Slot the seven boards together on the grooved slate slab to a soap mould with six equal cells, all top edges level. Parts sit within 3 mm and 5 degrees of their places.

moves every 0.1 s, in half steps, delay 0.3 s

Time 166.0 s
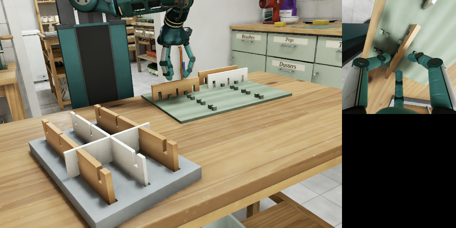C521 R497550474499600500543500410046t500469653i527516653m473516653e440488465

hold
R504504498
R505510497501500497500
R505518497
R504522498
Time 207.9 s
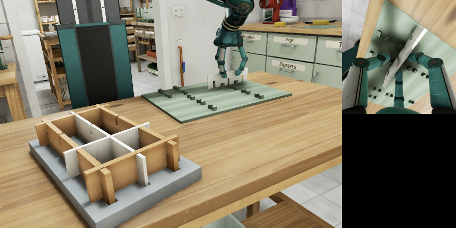C521 R545557497500600500544500410044t500470653i526515653m474515653e497464473

Rt500502500i498499500m502499500
Rt500502501i497498500m503498500
Rt500502501
Rt500502501i497498500m503498500
Rt500502500i497498499m504498499
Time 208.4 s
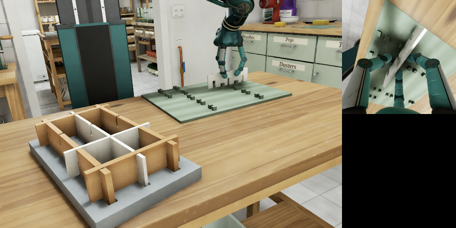C521 R545557497500600500544500410037t500473655i523513654m477513654e497464473

Rt500502500i497498499m504498499
Rt500502500i497498499m504498499
Rt500502500i497498499m503498499
Rt500503500m503498499
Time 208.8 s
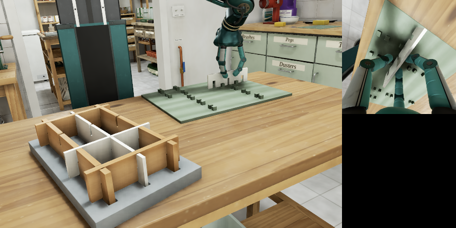C521 R545557497500600500544500410030t500475655i520511653m481511654e497464473

Rt500503500i497498499
Rt500503500i498499500
Rt500504500
Rt500504499
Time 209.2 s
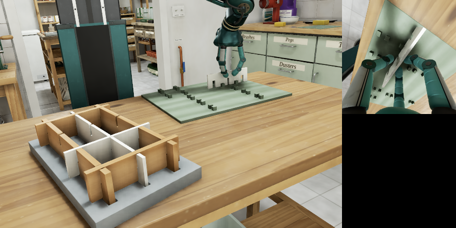C521 R545557497500600500544500410023t500479655i517510652m484509653e497464473

Rt500505499
Rt500505499
Rt500504499
Rt500505499
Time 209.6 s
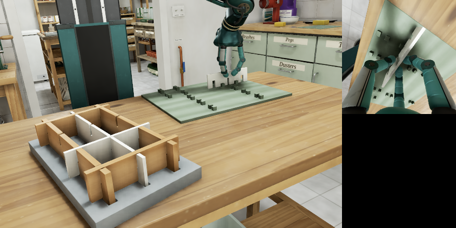C521 R545557497500600500544500410018t500484655i516509653m485509653e497464473

Rt500505498
Rt500505498
Rt500506497
Rt500506497i499500499
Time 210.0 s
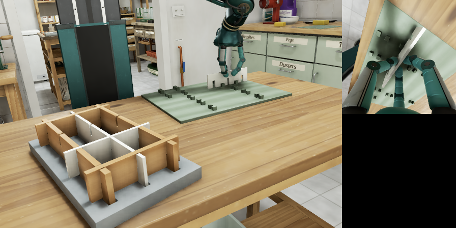C521 R545557497500600500544500410015t500489654i516509653m484509653e497464473

hold
hold
Rt500505498
Ri498499500
